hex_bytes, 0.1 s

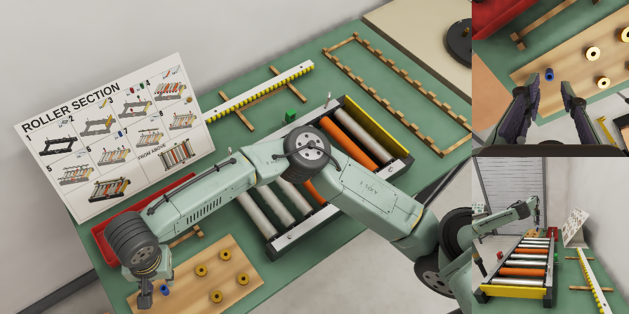R -180 865 247, 1 100 1, 100 -1 6, 32. Base. Camera 1815, -1 84 55, 100 2 0

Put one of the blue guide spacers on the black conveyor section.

7FE7F4872800800800BC6800800800
